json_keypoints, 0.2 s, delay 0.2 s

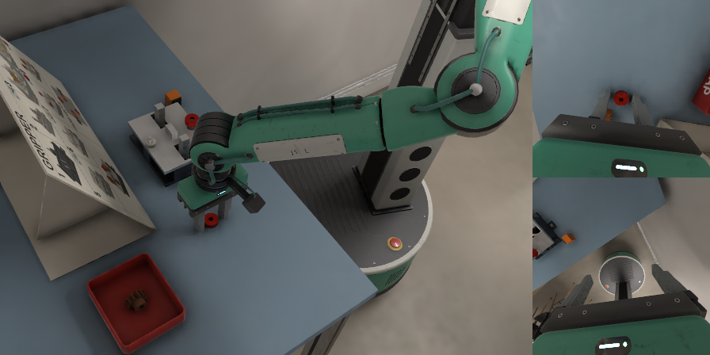R 495 -80 217, 0 0 -100, 0 -100 0, 110. L 546 399 17, -1 1 -100, 93 37 -1, 40. Base. Camera 692 951 889, -24 -57 -79, -96 24 12
{"right": {"points": [495.3, -80.1, 336.7, 495.2, -15.2, 216.7, 495.1, -145.2, 216.8]}, "left": {"points": [547.3, 398.3, 137.1, 574.1, 410.3, 17.0, 518.3, 388.3, 17.3]}, "base": [0.0, 0.0, 0.000]}

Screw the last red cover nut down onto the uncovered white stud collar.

{"right": {"points": [494.7, -80.1, 336.9, 494.7, -15.1, 216.9, 494.7, -145.1, 216.9]}, "left": {"points": [546.7, 398.5, 136.3, 555.9, 402.7, 16.3, 537.3, 395.3, 16.3]}}
